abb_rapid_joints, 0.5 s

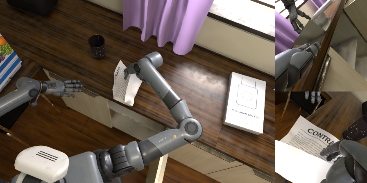R joints -6 93 9 109 107 -68 -31, 478 -434 842, -12 -13 -98, 69 71 -18, 96, tips 18 -13 122, 29 106 123, 6 107 125, -18 107 121. L joints 74 51 -76 102 112 -38 -46, 542 -45 776, 9 -21 -97, 9 98 -20, 28, tips 58 -103 74, 33 -142 96, 6 -153 101, -22 -144 97. Torso joints 490. Camera -48 -201 1883, 39 -19 -90, -33 -94 5
T_ROB_R: MoveAbsJ [-6.5,93.2,9.4,109.0,107.3,-68.3,-30.6], vmax, fine, tool0;
T_ROB_R: g_MoveTo 96.0;
T_ROB_R: Set_thumb [17.5,-12.6,122.0];
T_ROB_R: Set_index [29.1,105.9,123.3];
T_ROB_R: Set_middle [5.6,107.2,124.5];
T_ROB_R: Set_ring [-18.0,106.7,121.1];
T_ROB_L: MoveAbsJ [73.7,50.6,-75.9,102.1,112.3,-38.4,-45.8], vmax, fine, tool0;
T_ROB_L: g_MoveTo 27.9;
T_ROB_L: Set_thumb [57.8,-103.2,74.2];
T_ROB_L: Set_index [33.3,-142.4,96.0];
T_ROB_L: Set_middle [5.6,-152.9,101.4];
T_ROB_L: Set_ring [-21.8,-143.9,96.7];
Set_torso [490.4];

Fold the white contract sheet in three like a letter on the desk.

T_ROB_R: MoveAbsJ [-6.0,89.9,1.1,109.2,102.3,-62.1,-32.6], vmax, fine, tool0;
T_ROB_R: Set_thumb [18.2,-12.6,121.8];
T_ROB_R: Set_index [28.9,106.3,124.0];
T_ROB_R: Set_ring [-18.3,106.6,121.5];
T_ROB_L: MoveAbsJ [73.6,50.5,-75.9,102.0,112.3,-38.4,-45.9], vmax, fine, tool0;
T_ROB_L: g_MoveTo 27.8;
T_ROB_L: Set_thumb [58.2,-103.0,73.5];
T_ROB_L: Set_index [33.4,-142.1,96.3];
T_ROB_L: Set_middle [5.6,-152.8,101.6];
Set_torso [491.3];
